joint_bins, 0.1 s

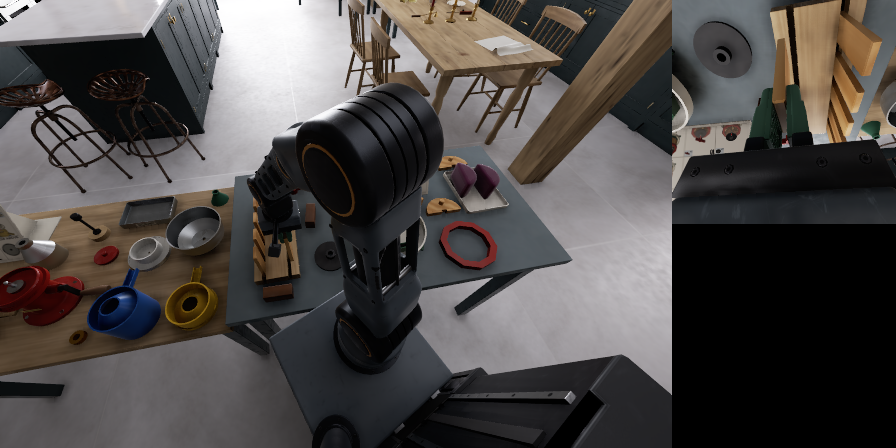R joints -8 6 133 0 40 28, 375 44 957, 1 0 -100, 35 94 0, 9. Torso joints 505. Base. Camera 0 128 1522, 48 -31 -82, -55 -84 0

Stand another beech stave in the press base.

142 123 127 130 135 104 1 128 128 128 128
